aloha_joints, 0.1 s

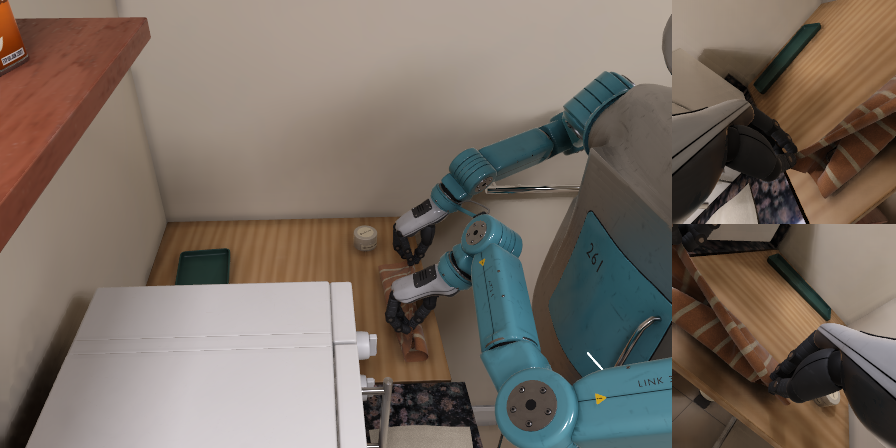R joints -43 49 17 139 25 -59 35, 278 -358 971, -1 0 -100, 100 -5 -1, 0, tips 15 39 125, 21 49 125, 5 47 125. L joints 53 -13 -89 92 14 -100 85, 331 -161 996, 0 0 -100, -99 15 0, 0, tips 15 -44 122, 22 -55 124, 4 -53 123. Torso joints 441. Base. Camera 542 472 1704, -10 -79 -60, -99 13 0
[0.927, -0.221, -1.548, 1.607, 0.241, -1.737, 1.486, 0.00, 0.015, -0.044, 0.122, 0.022, -0.055, 0.124, 0.004, -0.053, 0.123, -0.758, 0.851, 0.298, 2.430, 0.445, -1.026, 0.609, 0.00, 0.015, 0.039, 0.125, 0.021, 0.049, 0.125, 0.005, 0.047, 0.125, 0.441, 0.000, 0.000, 0.000]

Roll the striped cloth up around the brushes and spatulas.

[0.903, -0.216, -1.567, 1.631, 0.219, -1.762, 1.514, 0.00, 0.017, -0.057, 0.116, 0.020, -0.044, 0.120, 0.004, -0.050, 0.122, -0.759, 0.851, 0.299, 2.429, 0.445, -1.025, 0.608, 0.00, 0.018, 0.064, 0.114, 0.019, 0.032, 0.117, 0.005, 0.039, 0.121, 0.441, 0.000, 0.000, 0.000]
